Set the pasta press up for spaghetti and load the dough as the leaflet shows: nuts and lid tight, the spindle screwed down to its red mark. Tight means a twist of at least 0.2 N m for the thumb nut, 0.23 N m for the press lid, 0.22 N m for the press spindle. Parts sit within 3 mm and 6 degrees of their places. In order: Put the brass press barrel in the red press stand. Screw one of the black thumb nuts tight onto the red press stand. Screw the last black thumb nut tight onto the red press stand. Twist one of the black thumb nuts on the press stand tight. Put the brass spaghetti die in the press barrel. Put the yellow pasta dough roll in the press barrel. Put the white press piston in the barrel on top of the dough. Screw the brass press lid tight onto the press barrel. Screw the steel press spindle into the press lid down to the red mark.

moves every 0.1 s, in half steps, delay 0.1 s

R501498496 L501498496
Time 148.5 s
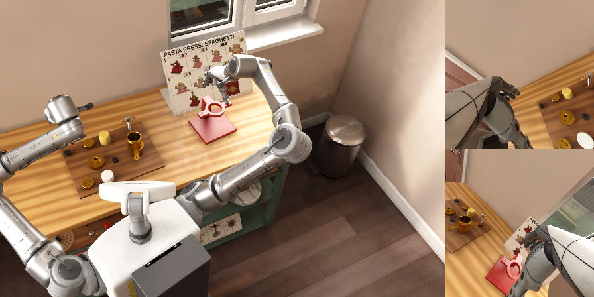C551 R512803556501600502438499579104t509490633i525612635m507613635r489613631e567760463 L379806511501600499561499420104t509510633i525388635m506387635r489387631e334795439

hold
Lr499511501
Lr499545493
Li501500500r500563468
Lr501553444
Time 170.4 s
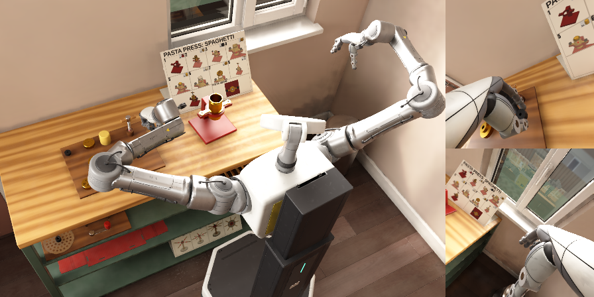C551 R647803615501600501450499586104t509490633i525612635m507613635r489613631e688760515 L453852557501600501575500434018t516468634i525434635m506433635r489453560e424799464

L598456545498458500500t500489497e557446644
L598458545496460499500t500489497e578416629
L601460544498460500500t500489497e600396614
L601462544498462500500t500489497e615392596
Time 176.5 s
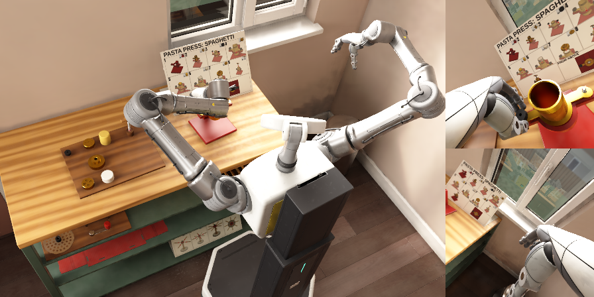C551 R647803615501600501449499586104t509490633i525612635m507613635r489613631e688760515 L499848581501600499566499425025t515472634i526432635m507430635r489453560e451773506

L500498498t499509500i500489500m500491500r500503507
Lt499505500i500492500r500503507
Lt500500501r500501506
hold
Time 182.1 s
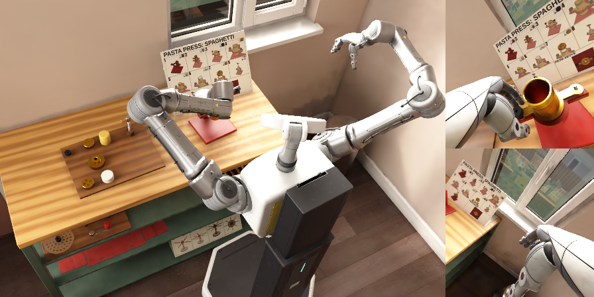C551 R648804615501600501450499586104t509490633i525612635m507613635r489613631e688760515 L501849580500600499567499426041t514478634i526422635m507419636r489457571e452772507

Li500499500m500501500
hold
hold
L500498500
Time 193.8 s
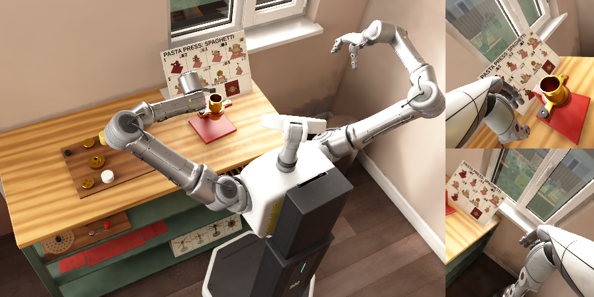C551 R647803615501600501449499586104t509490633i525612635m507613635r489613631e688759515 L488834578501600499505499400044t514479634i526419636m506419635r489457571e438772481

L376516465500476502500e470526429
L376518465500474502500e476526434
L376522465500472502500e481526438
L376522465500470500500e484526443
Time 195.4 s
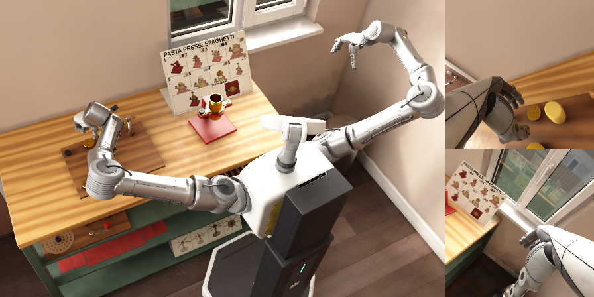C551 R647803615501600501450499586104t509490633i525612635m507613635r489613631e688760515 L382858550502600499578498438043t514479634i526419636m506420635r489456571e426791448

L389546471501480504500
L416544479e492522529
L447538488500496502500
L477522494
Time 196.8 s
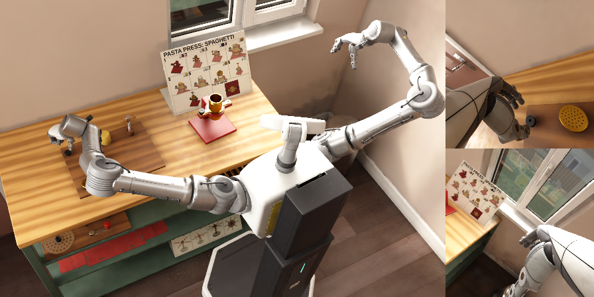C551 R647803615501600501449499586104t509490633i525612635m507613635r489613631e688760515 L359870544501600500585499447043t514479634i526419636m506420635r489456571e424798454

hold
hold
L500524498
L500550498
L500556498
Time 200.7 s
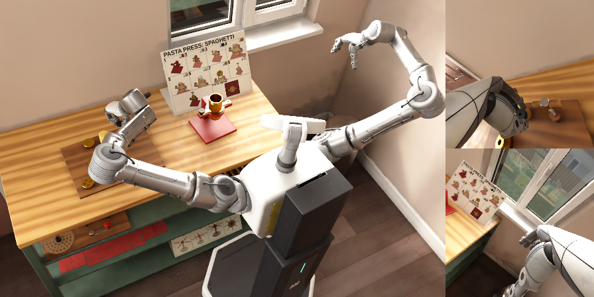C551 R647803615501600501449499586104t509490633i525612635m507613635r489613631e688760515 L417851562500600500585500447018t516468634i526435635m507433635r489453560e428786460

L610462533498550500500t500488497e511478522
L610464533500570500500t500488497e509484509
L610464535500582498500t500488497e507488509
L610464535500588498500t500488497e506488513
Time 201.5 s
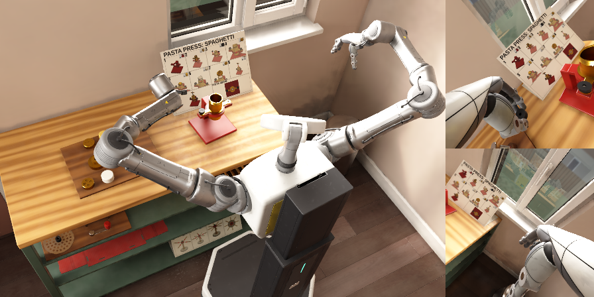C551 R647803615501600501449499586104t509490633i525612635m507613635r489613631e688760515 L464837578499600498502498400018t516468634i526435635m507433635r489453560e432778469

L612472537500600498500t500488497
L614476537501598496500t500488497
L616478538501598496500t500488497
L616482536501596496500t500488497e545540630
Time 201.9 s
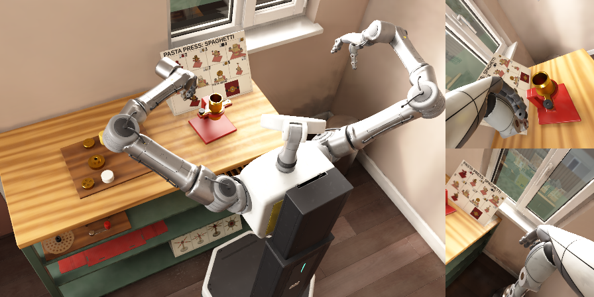C551 R647803615501600501450499586104t509490633i525612635m507613635r489613631e688760515 L488831586498600499436498424018t516468634i526435635m507433635r489453560e436780487

L616486534501592496500t500488497e563536633
L616494534500586498500t500488497
L616504534500580498500t500488497
L601522529498564498500t500488497
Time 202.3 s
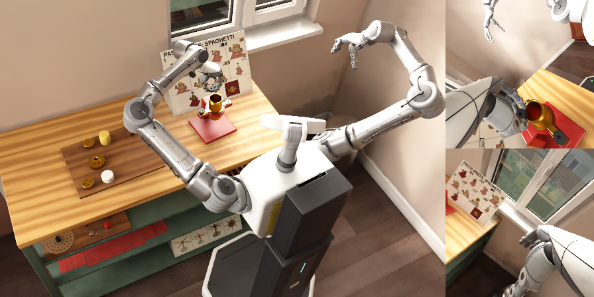C551 R647803615501600501450499586104t509490633i525612635m507613635r489613631e688760515 L516829594498600500401498488018t516468634i526435635m507433635r489453560e453790520

L576540522498540500500t500488497e570532573
L545544511500520500500t500488497e540524540
L518536501502508500500t500488497e515518519
L500524498t500488497
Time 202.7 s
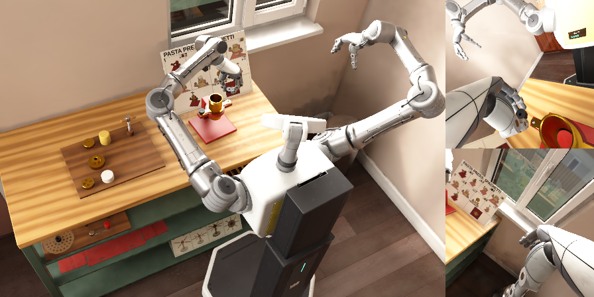C551 R647803615501600501449499586104t509490633i525612635m507613635r489613631e688760515 L531837598499600500401499515018t516468634i526435635m507433635r489453560e462795530

L496512497t500492498i499504499m500505499
Lt500492498
Lt500492498m500505498
Lt500492498
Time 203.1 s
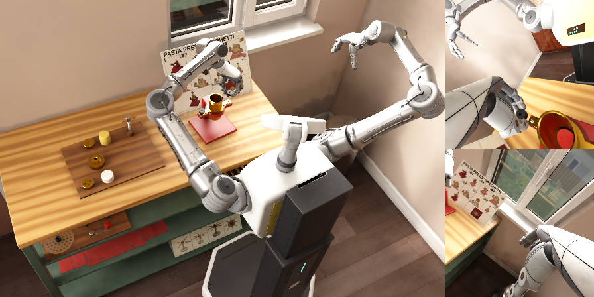C551 R647803615501600501449499586104t509490633i525612635m507613635r489613631e688760515 L530840599499600500401499515018t516468634i525434636m507432636r489453560e462796531

Lt500492498
Lt500491498
Lt500491498
Lt500491498i500503499
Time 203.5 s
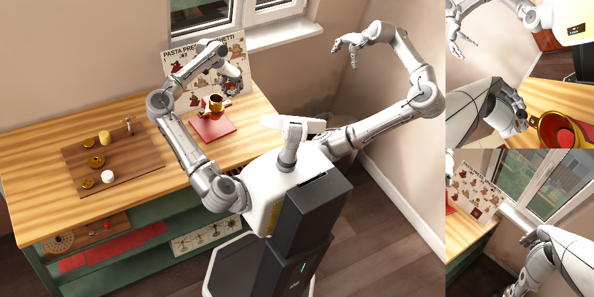C551 R647803615501600501449499586104t509490633i525612635m507613635r489613631e688760515 L530839599499600500401499515018t515468634i525435636m507433635r489453560e462796530

L497500495t500491498
Lt500491498
L499498496t500491498
Lt500491498
Lt500491498
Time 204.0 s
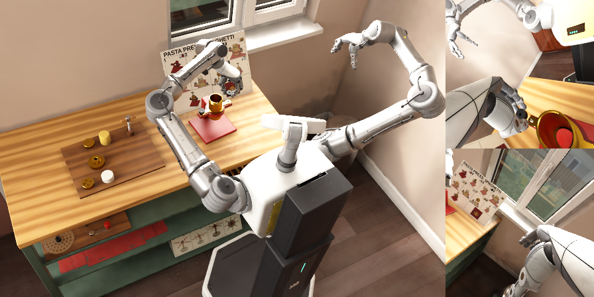C551 R647803615501600501449499586104t509490633i525612635m507613635r489613631e688760515 L530840598499600500401499515018t515468634i526435635m507433635r489453560e462796530

L499500496t500491498
L497510493t500491498
L495522491t500491498
L495524491t500491498
L497520493t500491497
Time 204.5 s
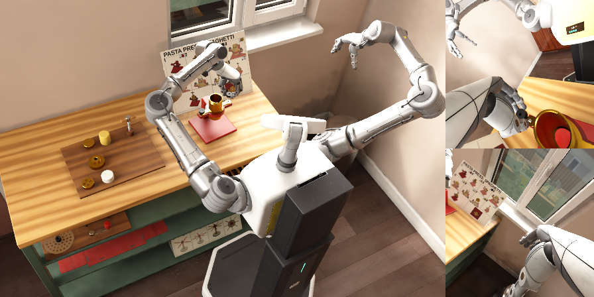C551 R647803615501600501449499586104t509490633i525612635m507613635r489613631e688760515 L530843598499600500401499515018t515468634i526435635m507432635r489453560e460799530

L499512496t500491497
Lt500491498
hold
hold
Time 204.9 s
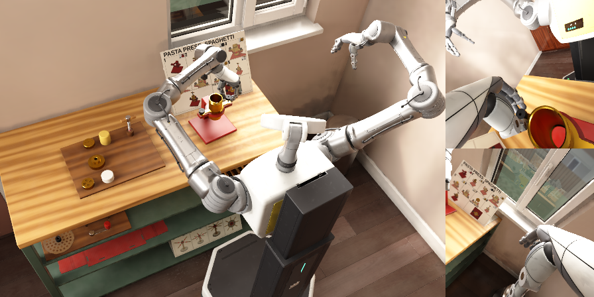C551 R647803615501600501449499586104t509490633i525612635m507613635r489613631e688760515 L529845597499600500401499515018t516468634i526435635m507432635r489453560e460800530

L500500498
L502504498
L500510498
L501514496
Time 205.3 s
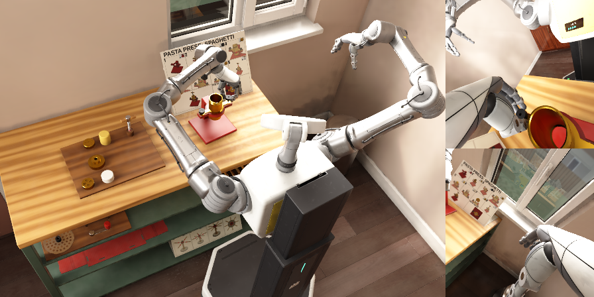C551 R647803615501600501449499586104t509490633i525612635m507613635r489613631e688760515 L530846597499600500401499515018t515468634i526435635m507432635r489453560e460800530

L499514496
L499510496500504498500
L501506496500522498500e519512519
L499504496500542500500t501489497i499503499
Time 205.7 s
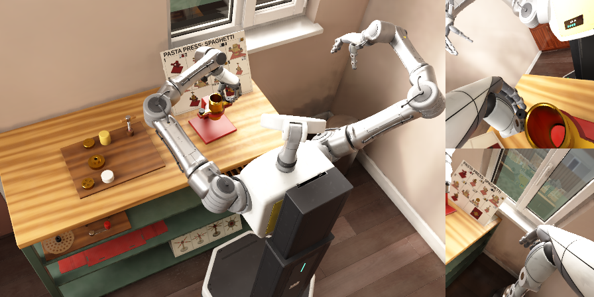C551 R647803615501600501449499586104t509490633i525612635m507613635r489613631e688760515 L530848597499600500402499518018t515468634i526435635m507433635r489453560e461802531

L500502498500564502500t501488496i499504499m500505498
L500504498500576502500t501486496m500506498e575516550
L501502496500570500500t501487497i499505499
L501502496498556500500t501487497
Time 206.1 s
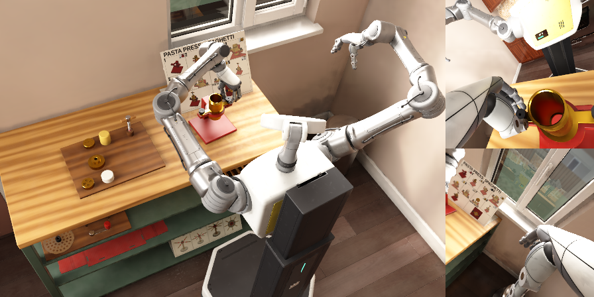C551 R647803615501600501449499586104t509490633i525612635m507613635r489613631e688760515 L529849597499600501416499555018t516468634i526435635m507433635r489453560e470805538

L501502496498534502500t501487497
L501502496500514502500
hold
hold
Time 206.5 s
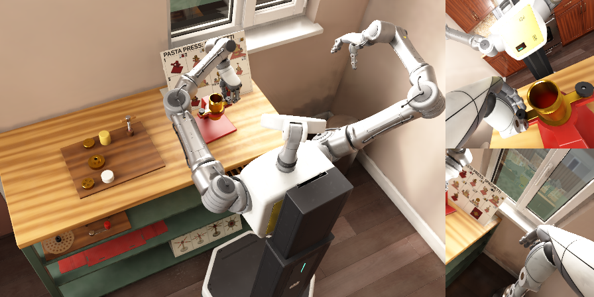C551 R647803615501600501449499586104t509490633i525612635m507613635r489613631e688760515 L529849597500600501434499575018t515469634i526436635m507433635r489453560e477806542

Lt501493498i500502499m500503499
Lt500499500i500499500m500501500
Lt500501500m500499500
Li500499500
Lt500500499i500499500m500498500
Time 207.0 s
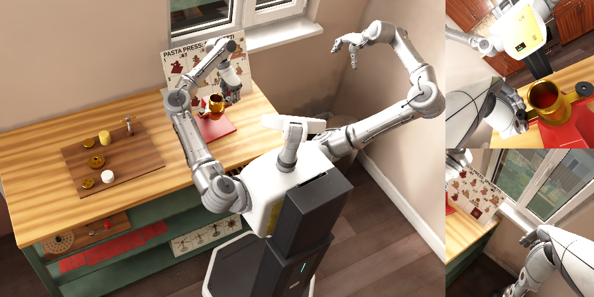C551 R647803615501600501450499586104t509490633i525612635m507613635r489613631e688760515 L529849597499600501434499575021t515471635i526435635m507433635r489453560e477806542

Lt500501500i500498500m500498500
Lt499504500i500495500m500495500r500500501
Lt499508500i500489500m500492500r500502505
Lt499508499i500488500m500491500r500503507
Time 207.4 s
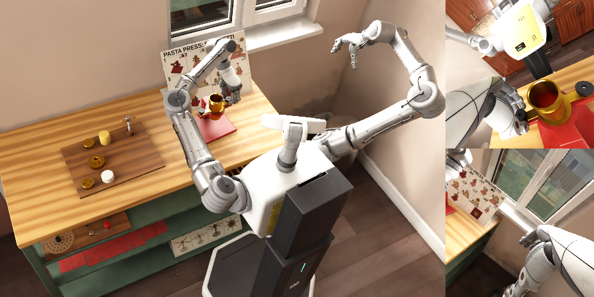C551 R647803615501600501450499586104t509490633i525612635m507613635r489613631e688760515 L529849597499600501434499575031t514475634i526429635m507427635r489454562e477806542

Lt499504500r500503507
Lm500496500r500501506
Lt500499500
L501498482500502500500
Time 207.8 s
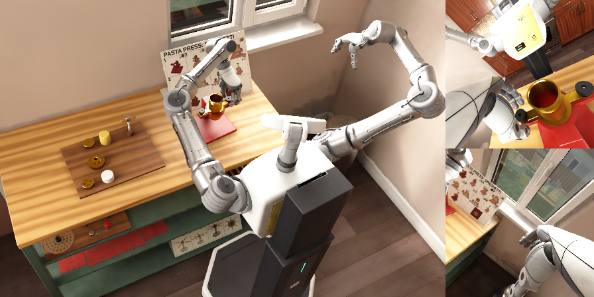C551 R647803615501600501449499586104t509490633i525612635m507613635r489613631e688760515 L529849597499600501434499575043t514479634i526420635m507421635r489457570e477806542

L500496458500506500500r500500501
L515496466500506500500e489494492
L542498506e543496521
L537498548t501494500e581502539
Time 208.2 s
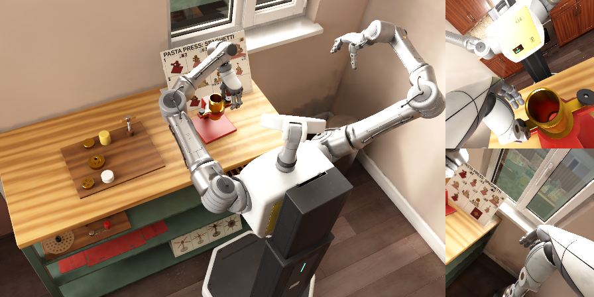C551 R647803615501600501449499586104t509490633i525612635m507613635r489613631e688759515 L532849593499600501436499577051t512487634i526420635m507420635r489457571e476805541

L499498575t502489500e594500536
L454500550
L432500492t500499500
L452498444t500501500
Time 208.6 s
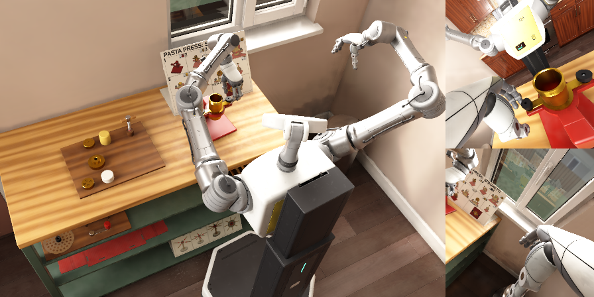C551 R648804615501600501450499586104t509490633i525612635m507613635r489613631e688760515 L530849603500600500436500577042t514477634i525416636m507420635r489457571e487805546

L498496421i500508500
L545498446t500501500i500503500m500504500e479494489
L568500502
L547500552
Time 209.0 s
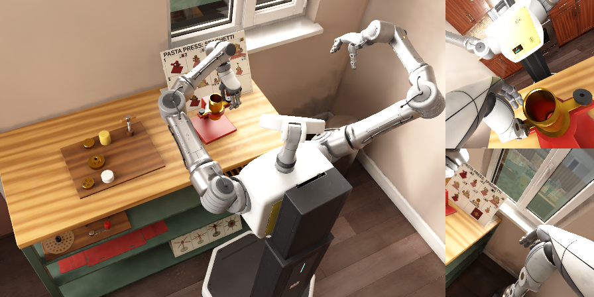C551 R647803614501600502449499586104t509490633i525612635m507613635r489613631e688759515 L530849592499600501436498577046t513482635i526421636m507420635r489457571e473805540

L501500575t501492499i500499500
L452500547
L431500490t500499500e464498484
L452498442
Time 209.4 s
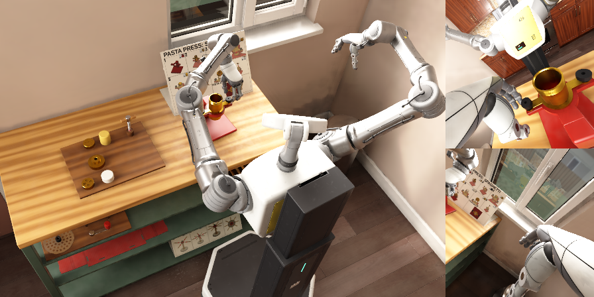C551 R648804615501600501450499586104t509490633i525612635m507613635r489613631e688759515 L528849602500600500436500577045t514478634i525413636m506421635r489457571e483806544

L498498419i501509499
L543498444m501504499
L567496498i500501500
L545498549
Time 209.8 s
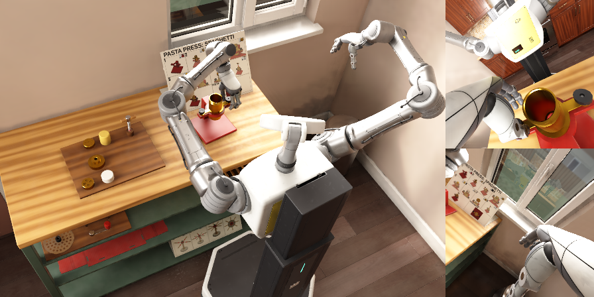C551 R647803614501600501449499586104t509490633i525612635m507613635r489613631e688759515 L530849592499600501436498577046t513483634i526421635m507420635r489457571e473805540

L501500575t502491499i500499500e594498536
L454500550
L430498492t500499500
L452498444
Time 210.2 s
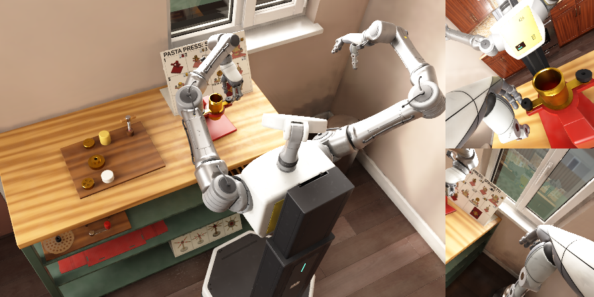C551 R648804615501600501450499586104t509490633i525612635m507613635r489613631e688760515 L530849603500600500436500577043t514478634i525416636m507421635r489457571e487805546

L498498421i500508499e424498466
L543498444i500503500
L567498500
L547500550
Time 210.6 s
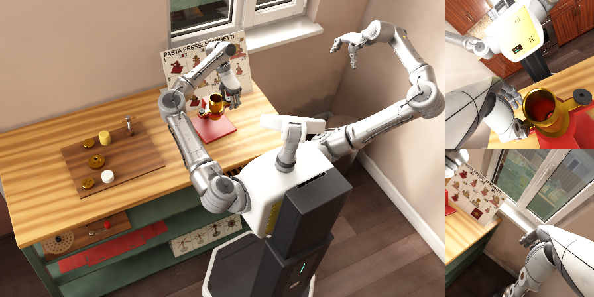C551 R647803614501600501449499586104t509490633i525612635m507613635r489613631e688759515 L531849593499600501436498577049t513486635i526421635m507421635r489457571e476805541

L501500575
L452500547t501495500e544500517
L431500490t500499500i500499500e466498487
L454498444e422498468
